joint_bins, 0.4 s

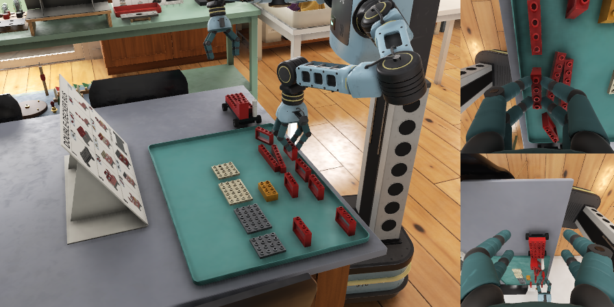R joints 58 58 -52 99 -86 95 24, 468 -239 922, -8 34 -94, -98 -21 0, 79, tips 19 -48 131, 19 48 131, -19 48 131, -19 -48 131. L joints 52 81 -73 137 -110 80 67, 315 268 823, 0 0 -100, 98 18 0, 9, tips 18 11 130, 19 -14 131, -19 -13 131, -19 12 130. Torso joints 655. Base. Camera 574 1417 1510, -6 -85 -52, -100 9 -3

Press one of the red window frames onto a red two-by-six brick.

128 128 128 127 128 128 128 182 128 128 128 128 128 128 128 128 128 128 128 128 156 97 153 127 163 173 150 0 128 128 128 128 128 128 128 128 128 128 128 128 128 128 128 128
